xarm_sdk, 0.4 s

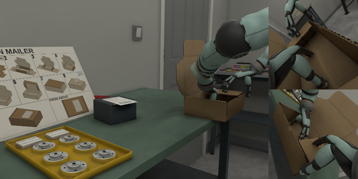R 445 -95 72, 18 11 -98, 83 52 21, 81, tips 14 -7 104, 19 84 105, 3 91 105. L 488 40 13, 1 -3 -100, -15 99 -3, 81, tips 13 10 102, 18 -88 105, 4 -90 105. Base. Camera 68 985 276, 65 -74 -18, -75 -66 0
right.set_servo_cartesian([445.4, -94.5, 72.0, 168.1, 0.2, 121.9])
right.set_gripper_position(850)
right.move_thumb(14.0, -7.2, 103.7)
right.move_index(18.6, 84.2, 105.2)
right.move_middle(3.4, 91.2, 104.7)
left.set_servo_cartesian([487.7, 40.4, 12.9, -178.1, 0.5, -171.4])
left.set_gripper_position(850)
left.move_thumb(13.5, 9.7, 102.3)
left.move_index(18.1, -87.9, 104.7)
left.move_middle(3.6, -89.7, 105.4)
base.move(0.0, 0.0, 0.0)

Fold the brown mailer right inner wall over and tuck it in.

right.set_servo_cartesian([446.9, -108.5, 69.9, 169.2, 1.4, 138.5])
right.set_gripper_position(829)
right.move_thumb(12.9, -9.9, 103.6)
right.move_index(17.2, 75.6, 107.2)
right.move_middle(3.9, 88.2, 105.7)
left.set_servo_cartesian([486.4, 41.8, 0.5, -178.9, 0.0, -171.6])
left.set_gripper_position(751)
left.move_thumb(13.4, 5.2, 103.1)
left.move_index(18.1, -88.8, 104.4)
left.move_middle(3.4, -83.5, 107.0)
base.move(0.0, -0.2, 0.0)
